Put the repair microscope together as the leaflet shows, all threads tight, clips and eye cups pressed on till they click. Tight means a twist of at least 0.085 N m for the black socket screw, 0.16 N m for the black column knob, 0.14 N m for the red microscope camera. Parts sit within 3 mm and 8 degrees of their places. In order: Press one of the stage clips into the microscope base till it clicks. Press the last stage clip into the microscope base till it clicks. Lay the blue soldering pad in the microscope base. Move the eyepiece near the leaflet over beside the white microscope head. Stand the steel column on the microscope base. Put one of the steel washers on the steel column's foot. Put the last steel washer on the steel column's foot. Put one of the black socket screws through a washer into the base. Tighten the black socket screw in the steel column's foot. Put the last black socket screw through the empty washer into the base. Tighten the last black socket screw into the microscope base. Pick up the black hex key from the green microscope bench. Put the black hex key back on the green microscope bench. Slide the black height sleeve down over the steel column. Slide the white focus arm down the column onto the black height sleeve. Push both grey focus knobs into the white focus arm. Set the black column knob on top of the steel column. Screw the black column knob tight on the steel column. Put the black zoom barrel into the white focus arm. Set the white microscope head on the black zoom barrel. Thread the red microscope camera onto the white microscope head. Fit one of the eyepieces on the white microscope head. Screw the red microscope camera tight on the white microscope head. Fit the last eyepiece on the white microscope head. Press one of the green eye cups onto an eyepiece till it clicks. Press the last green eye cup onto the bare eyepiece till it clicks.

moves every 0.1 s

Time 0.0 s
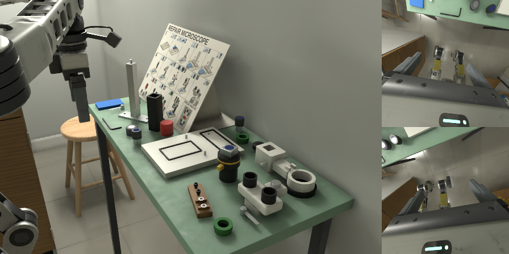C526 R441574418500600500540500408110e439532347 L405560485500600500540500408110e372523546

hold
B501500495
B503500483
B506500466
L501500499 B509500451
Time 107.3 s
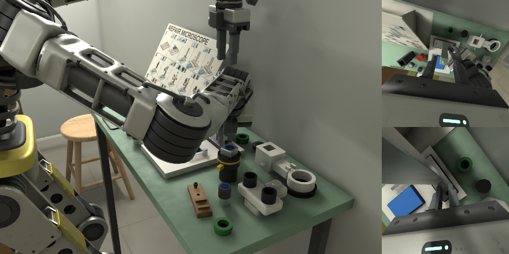C526 R521613455498589545600499506015e493559365 L521562465500600500548500412040e458512499

R496501487
R497501487
R503501492
R509501498
R508500505
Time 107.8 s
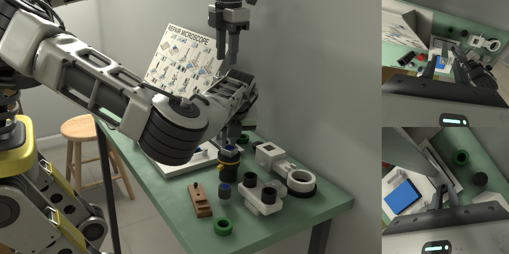C526 R523614451496590544600501507015e493558362 L521562465500600500548500412040e458512499

R503500509
R503499512
R502499512
R496500508
R490500502
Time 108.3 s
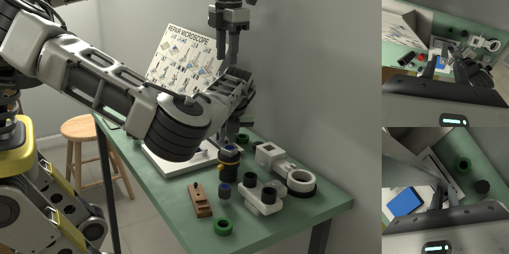C526 R521613456497589544600501507014e494559366 L521562465500600500548500412040e458512499

R491500495
R495500491
R496501488
R496501488
R499501492e501496496
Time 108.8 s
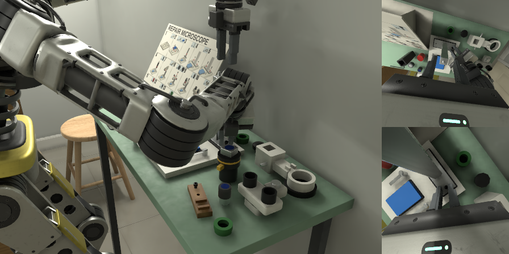C526 R521613452498589545600499506015e492558362 L521562465500600500548500412040e458512499

R502501498
hold
hold
R501500500
hold
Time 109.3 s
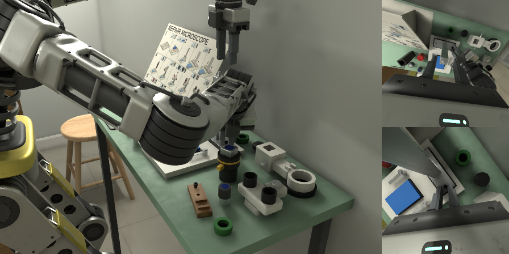C526 R522613452497589545600500506014e493557362 L521562465500600500548500412040e458512499

R501500500
R504500500
R507500501
R506500505
R504500509
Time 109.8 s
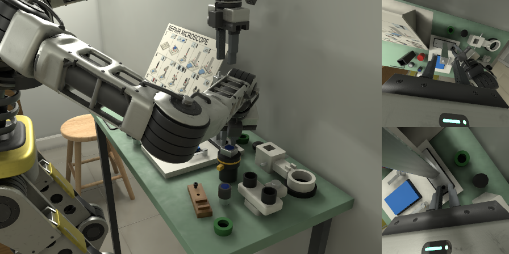C526 R522614452495590544600502507015e493558363 L521562465500600500548500412040e458512499

R504500512
R503500512
R496499507
R491499502
R491501495
